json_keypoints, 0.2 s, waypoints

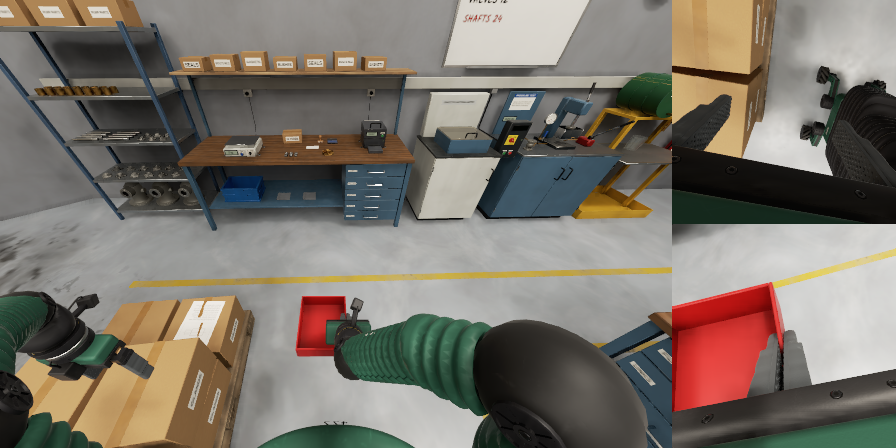R 454 -28 231, 67 1 -74, 0 -100 -1, 4. L 293 499 296, 0 0 -100, 0 -100 0, 110. Base. Head 0 40. Camera 117 2 893, 76 0 -64, 0 -100 0
{"right": {"points": [373.2, -29.5, 320.4, 453.8, -16.6, 231.6, 453.9, -40.2, 231.3]}, "left": {"points": [293.4, 499.5, 416.1, 293.3, 434.4, 296.1, 293.3, 564.4, 296.0]}, "base": [0.0, 0.0, 0.000], "head": [-0.002, 0.700]}

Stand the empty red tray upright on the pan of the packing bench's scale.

{"right": {"points": [373.4, -29.5, 320.8, 453.9, -18.2, 232.0, 454.0, -38.2, 231.8]}, "left": {"points": [293.7, 499.5, 415.9, 293.6, 434.4, 295.9, 293.6, 564.4, 295.9]}, "base": [50.3, 3.5, 0.000], "head": [-0.003, 0.700]}
